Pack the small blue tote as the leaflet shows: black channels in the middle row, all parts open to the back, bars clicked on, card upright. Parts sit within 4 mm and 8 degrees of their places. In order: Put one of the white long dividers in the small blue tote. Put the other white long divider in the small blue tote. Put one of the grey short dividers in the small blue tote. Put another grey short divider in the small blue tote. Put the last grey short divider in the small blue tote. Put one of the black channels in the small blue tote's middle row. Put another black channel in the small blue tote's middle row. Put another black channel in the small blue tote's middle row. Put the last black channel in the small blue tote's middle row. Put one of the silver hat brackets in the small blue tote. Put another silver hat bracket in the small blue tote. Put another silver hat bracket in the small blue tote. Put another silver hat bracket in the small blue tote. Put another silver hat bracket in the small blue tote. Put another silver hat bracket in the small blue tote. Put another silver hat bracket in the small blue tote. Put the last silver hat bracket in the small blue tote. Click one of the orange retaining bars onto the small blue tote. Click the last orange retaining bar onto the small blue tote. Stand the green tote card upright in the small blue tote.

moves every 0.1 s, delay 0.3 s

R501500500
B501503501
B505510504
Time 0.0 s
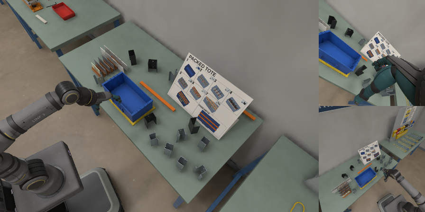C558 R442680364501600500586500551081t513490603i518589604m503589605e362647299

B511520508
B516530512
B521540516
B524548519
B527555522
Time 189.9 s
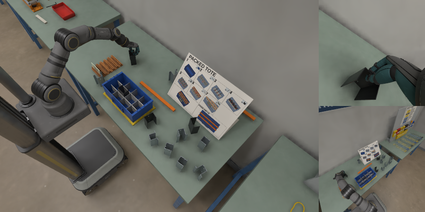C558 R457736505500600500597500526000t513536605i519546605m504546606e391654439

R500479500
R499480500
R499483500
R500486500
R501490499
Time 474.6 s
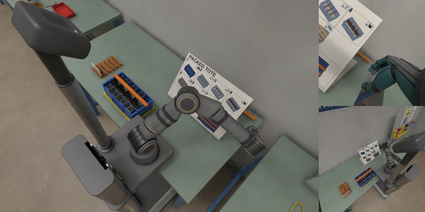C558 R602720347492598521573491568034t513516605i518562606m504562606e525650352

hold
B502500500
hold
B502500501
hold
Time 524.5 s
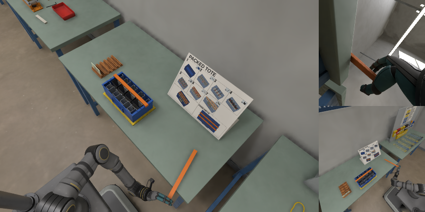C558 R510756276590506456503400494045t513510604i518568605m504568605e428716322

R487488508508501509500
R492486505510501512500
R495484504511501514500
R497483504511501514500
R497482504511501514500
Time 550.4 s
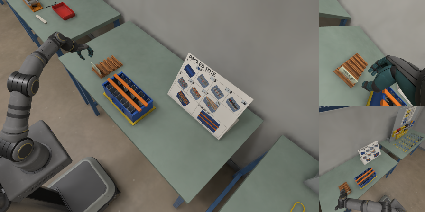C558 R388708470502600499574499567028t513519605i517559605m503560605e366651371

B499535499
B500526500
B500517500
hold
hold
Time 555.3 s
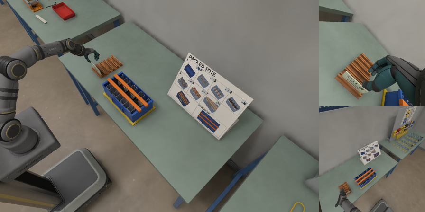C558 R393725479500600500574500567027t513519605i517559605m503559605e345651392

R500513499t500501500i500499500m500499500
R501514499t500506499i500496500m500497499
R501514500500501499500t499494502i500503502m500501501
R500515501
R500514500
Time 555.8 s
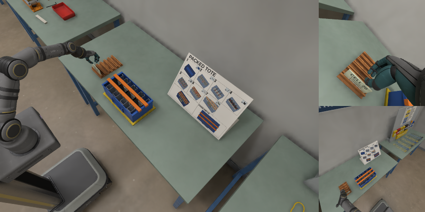C558 R393731479500600500574500567013t513529603i517553604m503555605e345652393

R500515499
R500514498
R500512499t500499500
R500509499
R501505500
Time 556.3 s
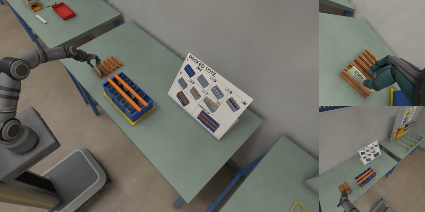C558 R393737479501600500575499566019t512524604i517555606m503556606e345655396

hold
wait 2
Rt500503500i500495500m500496500
Rt500505500i500494500m500494500
Ri500493499
Rt500504500i500493499m500494499
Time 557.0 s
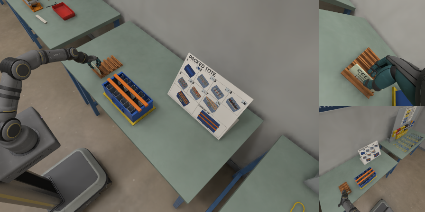C558 R393741479501600500575499566019t512523604i517555606m503556606e345657397

Rt500504500i500494500m500494500
Rt500504500m500495500
Rt500504500i500495500m500495500
Rt500504500m500496500
Rt500503499i500497499m500499499
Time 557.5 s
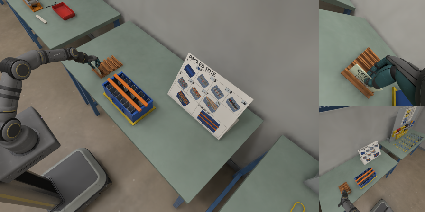C558 R393741479501600500575499566007t513528604i517547605m503548605e345657397

Rt501508497i500494497m500498498
Rt502513494i499492496m500497497
Rt502515494
Ri499494497
Ri500494497
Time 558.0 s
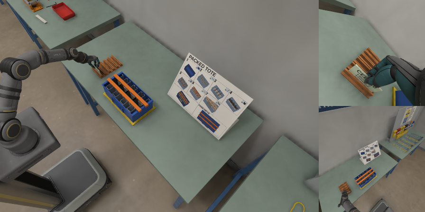C558 R393740479501600500575499566000t512531605i518543606m503544605e345657397

Ri500494497m501498500
R500498499i500494497
R500496499
R500494499
R500491499
R500489499
R501487499
R501487499
R502486499
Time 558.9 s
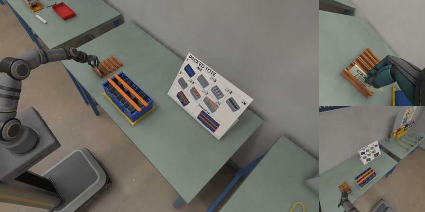C558 R393739479501600500575499566000t513531604i518541605m504543605e344656397

R502487499
R502487499
R502488499
R501489500
R500492500
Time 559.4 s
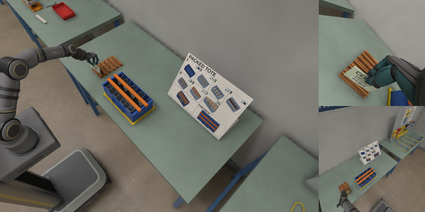C558 R393734479501600500575499566000t512531604i518541605m504544605e344654395

hold
hold
hold
R501499499
R501499498
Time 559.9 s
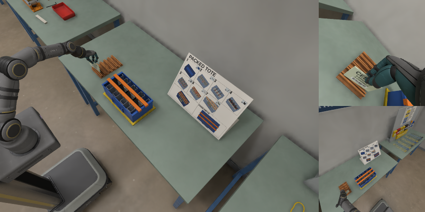C558 R393730479501600500575499566000t512531604i518541605m504544605e345652394

R501498496t503514495m500496498
R500497492500501500500
R500496488
R499494483501502499500
R499493480501502498500
R499491476501503498500
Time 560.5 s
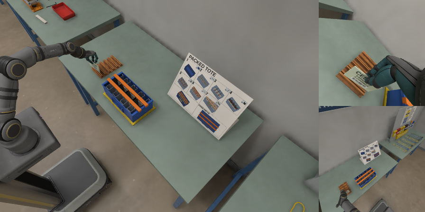C558 R393729477501600500575499566000t512531604i518541605m504544605e344651393

R500490473500503498500
R501490471500503498500
R502491470500503498500
R503493469501504499500
R505494469501504499500
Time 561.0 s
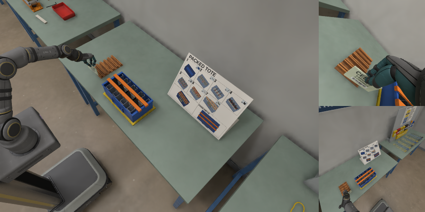C558 R392726468504600501578496563000t512531604i518541605m504544605e340644388

R507495469500503499500
R508495470500503499500
R509496471500503499500
R511496471
R513497471500502499500t504514495i499495498
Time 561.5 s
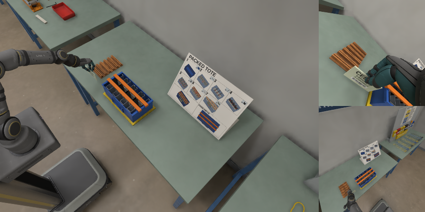C558 R394723454506600502580494559000t512531604i518541605m504544605e336638380

R515496471500502499500
R517497472500502499500
R518497474
R520499476500501499500
R521500477
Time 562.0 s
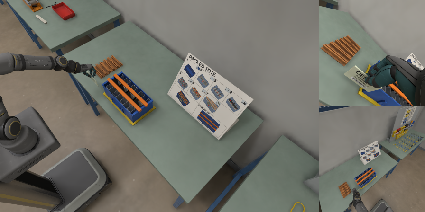C558 R399721442508600503582492556000t513531604i518541605m504543605e335633373

R522501477
R522501477
R523501476500501499500
R523499476501501499500
R523499476
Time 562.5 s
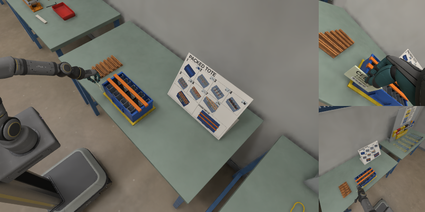C558 R408721431509600503583491555000t513531604i518541605m504543605e338632368

R522500476
R522500476
R522500475
R522500476501500499500
R522502477
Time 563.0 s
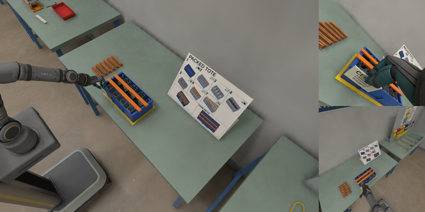C558 R417721421510599503583490555000t513531604i518541605m504543605e343631364

R523502480
R523502483
R522502485
R520502487501501500500
R516502490
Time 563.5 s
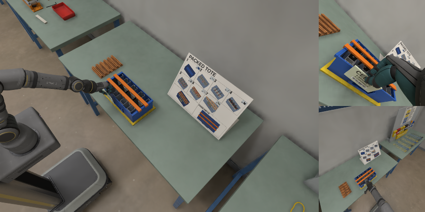C558 R427722411511599504583489555000t513531604i518541605m504543605e349631358

R513501493
R509501496
R506500498
R503500499
hold
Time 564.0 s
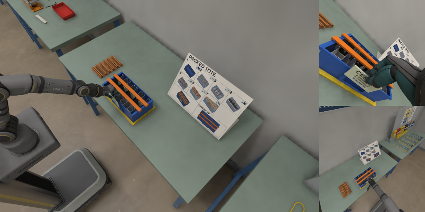C558 R434723406511599505583488554000t513531604i518541605m504543605e356633353

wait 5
R500500501
hold
hold
hold
hold
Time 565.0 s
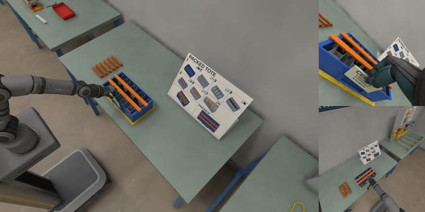C558 R435723406511599505583488554000t513531604i518541605m504543605e357633353

R500501500500499500500
hold
R501502500500498499500
hold
R501502501500498499500
R501502501501498499500
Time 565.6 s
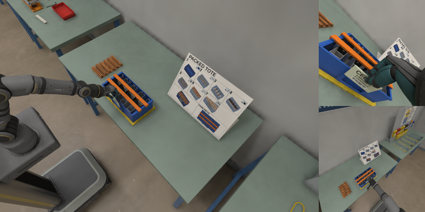C558 R435723406511599505583488555000t513531604i518541605m504543605e357633353

R502502500501497499500
R502502500501497500500
R502502500501497500500
hold
R501501500
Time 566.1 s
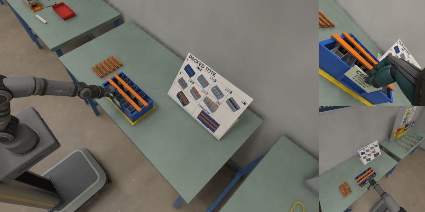C558 R436724406513599506581486557000t513531604i518541605m504543605e359634352

R501501500500499499500
hold
hold
hold
hold
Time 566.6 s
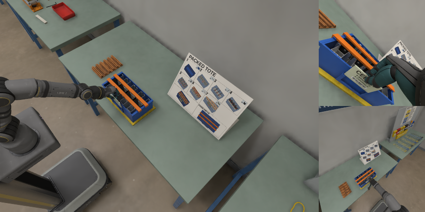C558 R436725406513599507579485559000t513531604i518541605m504543605e360634350

R500500501
hold
R501500501500500501500
R501501501
hold
R500502501
R500502501
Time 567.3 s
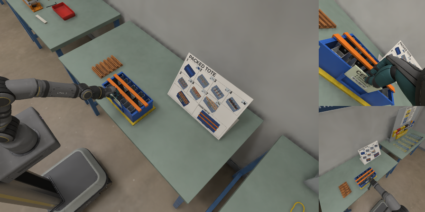C558 R436725407513599507579486559000t513531604i518541605m504543605e361634350

R500503501
R500503500
R500503499
R501503499
R501503500499500501500
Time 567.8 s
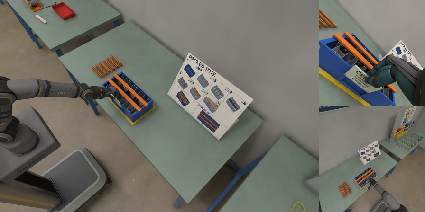C558 R436726407512599507579486559000t513531604i518541605m504543605e361635351

hold
R501502500
hold
R501502500
hold
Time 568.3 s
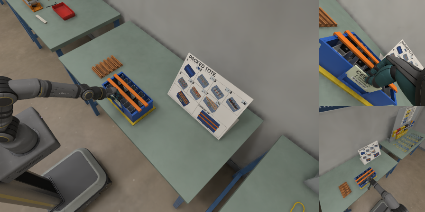C558 R436727407512599506579487560000t513531604i518541605m504543605e362635351

hold
hold
Rt502511496i499497499m500497498
Rt501504499i500499500m500499500
Rt500499500i500501500m500501500
Rt500498500m500501500
